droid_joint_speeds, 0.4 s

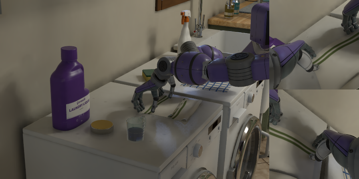R joints 23 43 9 122 18 -96 54, 423 -411 865, -2 2 -100, 69 -72 -3, 30, tips 15 24 124, 21 69 125, 4 69 125, -12 70 121. L joints 102 -23 -92 38 -111 47 -158, 542 -281 865, -5 -1 -100, -70 72 3, 30, tips 15 -24 124, 21 -69 125, 4 -69 124, -12 -70 122. Torso joints 421. Camera 1045 1272 1545, -26 -90 -35, -96 27 1

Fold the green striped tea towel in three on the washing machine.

[-0.01, -0.01, 0.00, -0.02, -0.01, 0.03, 0.00, 0.67, 0.000, 0.000, 0.000, 0.000, 0.000, 0.000, 0.000, 0.000, 0.000, 0.000, 0.000, 0.000, -0.02, -0.05, 0.01, -0.11, 0.03, -0.02, -0.07, 0.67, 0.000, 0.000, 0.000, 0.000, 0.000, 0.000, 0.000, 0.000, 0.000, 0.000, 0.000, 0.000, -0.001]
